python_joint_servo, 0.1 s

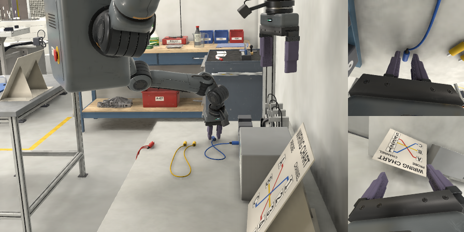R joints -10 135 20 120 -68 40 140, 389 -367 453, 0 0 -100, 0 100 0, 94. L joints 40 26 -27 49 -52 -72 136, 597 421 24, 8 37 -93, -98 21 0, 28. Torso joints 559. Base. Camera -266 -1352 643, 35 90 -26, 93 -37 -3
right.servo_j([-0.171, 2.361, 0.346, 2.090, -1.193, 0.702, 2.443])
right.gripper.move(0.094)
left.servo_j([0.697, 0.455, -0.468, 0.861, -0.907, -1.254, 2.380])
left.gripper.move(0.028)
torso.move(0.559)
base.move(0.000, 0.000, 0.000)

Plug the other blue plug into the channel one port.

left.servo_j([0.697, 0.454, -0.484, 0.850, -0.885, -1.239, 2.370])
